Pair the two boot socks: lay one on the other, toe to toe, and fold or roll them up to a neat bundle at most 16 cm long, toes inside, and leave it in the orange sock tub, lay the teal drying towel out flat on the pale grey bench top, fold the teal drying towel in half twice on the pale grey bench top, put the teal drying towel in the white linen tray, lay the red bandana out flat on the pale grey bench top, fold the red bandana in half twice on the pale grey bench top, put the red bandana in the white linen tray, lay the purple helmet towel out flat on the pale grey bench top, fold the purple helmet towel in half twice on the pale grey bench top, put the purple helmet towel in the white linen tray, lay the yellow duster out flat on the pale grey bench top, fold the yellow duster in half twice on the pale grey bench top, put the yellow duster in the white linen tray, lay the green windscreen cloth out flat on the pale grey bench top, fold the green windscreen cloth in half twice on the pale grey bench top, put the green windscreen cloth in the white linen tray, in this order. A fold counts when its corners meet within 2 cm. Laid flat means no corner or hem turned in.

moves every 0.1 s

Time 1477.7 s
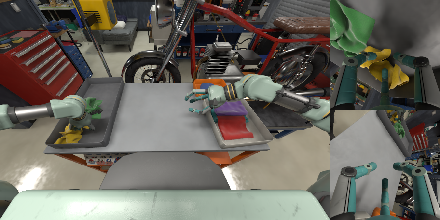C552 R528598335421558520493459591044t500469646i526515646m474515646e629567280 L382641330462591515584541465046t500531647i527484647m474485647e361557275 E500552

hold
hold
L501498499
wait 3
L500499500498503501500
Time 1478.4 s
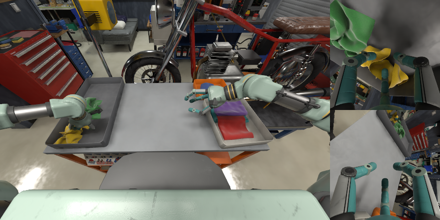C552 R528598335421558520493459591044t500469646i526515646m474515646e629567280 L382640330462591515584541465046t500531647i527484647m474485647e361556275 E500552

L500499500495506503500e505496511
L500499501492510505500
L500499501489513506500
L500499502488515507500
